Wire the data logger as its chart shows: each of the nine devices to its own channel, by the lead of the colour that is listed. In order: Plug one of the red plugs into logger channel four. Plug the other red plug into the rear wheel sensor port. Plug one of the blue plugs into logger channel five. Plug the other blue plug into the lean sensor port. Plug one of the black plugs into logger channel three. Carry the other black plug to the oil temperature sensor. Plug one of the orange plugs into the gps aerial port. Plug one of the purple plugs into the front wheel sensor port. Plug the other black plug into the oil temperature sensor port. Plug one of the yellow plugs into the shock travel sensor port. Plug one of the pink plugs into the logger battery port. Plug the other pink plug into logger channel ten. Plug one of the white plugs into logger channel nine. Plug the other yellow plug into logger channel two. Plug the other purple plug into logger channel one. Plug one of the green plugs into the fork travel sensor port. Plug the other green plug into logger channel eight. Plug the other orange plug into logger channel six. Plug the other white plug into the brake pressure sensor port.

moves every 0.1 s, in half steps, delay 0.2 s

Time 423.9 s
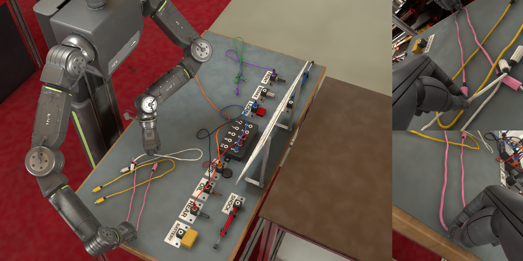C552 R434843407500600501554500584000t513536603i514543605m505537558r491535551l482534547e382766436 L450829489500600500482500598000t511465606i514457605m506463555r491465548l482465544e497776568

Ri500501500 L501446518499462501500m500500501e543406427
Rt500499501m500500502r500499502 L511456528500462500500e561328380
Rl500499501 L524468541501464499500e548296370
L538476552504462499500e521306391
Rt500498501m500500501r500500501 L542480559504460499500e496332414
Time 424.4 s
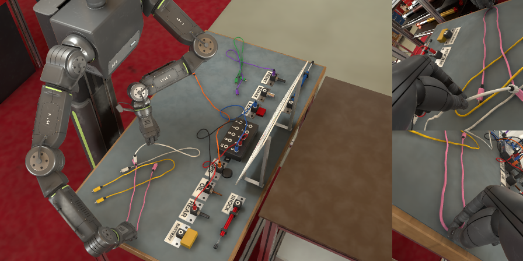C552 R434843407499600501554500584000t513537604i514544604m505537560r491534553l482533548e382766436 L452818493499600498456501590000t511465606i514457605m506463556r491465549l482465544e505755552

Ri499501501l500500501e500498500 L544488561504458499500e480362432
L544496561504458499500e472390449
Re504496501 L544500561503460497500e476416465
Ri500501500 L544502561501464499500e484438479
Rm500500501 L542504557501470499500e496456493
